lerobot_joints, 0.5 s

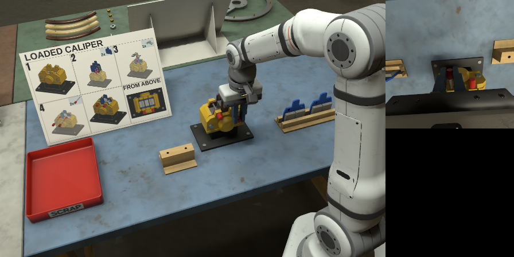R joints 36 10 117 -1 52 10, 405 -257 944, 0 -1 -100, 72 70 -1, 12. Torso joints 405. Base. Camera 162 482 1661, 34 -63 -70, -90 -44 -4
{"j1.pos": 36.4, "j2.pos": 10.3, "j3.pos": 117.0, "j4.pos": -0.5, "j5.pos": 52.1, "j6.pos": 9.9, "grip.pos": 11, "t1.pos": 404.9, "forward.pos": 0.0, "left.pos": 0.0, "turn_left.pos": 0.0}

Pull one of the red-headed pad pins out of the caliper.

{"j1.pos": 34.7, "j2.pos": 2.9, "j3.pos": 130.1, "j4.pos": 0.0, "j5.pos": 47.9, "j6.pos": 11.4, "grip.pos": 0, "t1.pos": 404.9, "forward.pos": -0.1, "left.pos": 0.0, "turn_left.pos": 0.0}
